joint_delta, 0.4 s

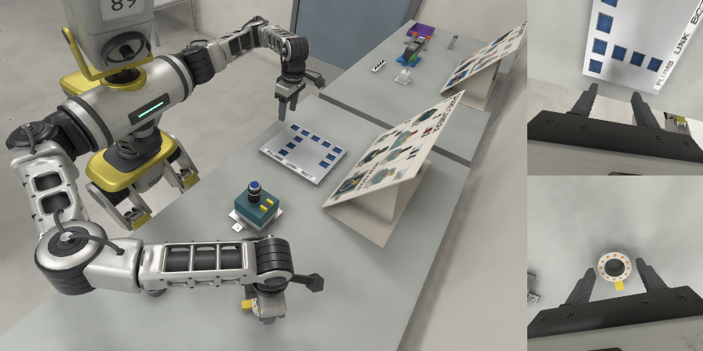R joints 94 22 -99 63 -83 85 -3, 563 -142 34, 0 0 -100, 69 -73 0, 70. L joints 112 92 -95 128 -81 103 -143, 293 368 107, 0 0 -100, 0 -100 0, 58. Torso joints 342. Base. Camera 637 -310 665, -34 55 -76, 82 57 5

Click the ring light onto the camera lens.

R485496495496493485500500
